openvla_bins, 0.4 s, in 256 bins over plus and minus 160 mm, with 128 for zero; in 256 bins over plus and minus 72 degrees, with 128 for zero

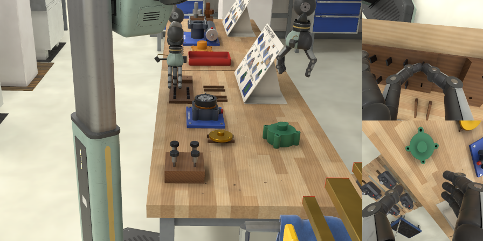R 412 -182 1754, -5 92 39, -90 -21 38, 75, tips 0 -47 145, 23 45 146, 0 45 147, -23 45 147. L -29 -173 2272, -1 96 27, -1 -27 96, 0, tips 0 7 143, 23 -97 134, 0 -7 145, -23 -97 134. Base. Camera 806, 1 -91 -41

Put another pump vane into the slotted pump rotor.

128 128 128 128 128 128 150 128 128 128 128 128 128 128 128 128 128 128 128 132 103 105 128 126 127 0 128 129 129 128 135 132 128 128 128 128 135 132 128 128 128
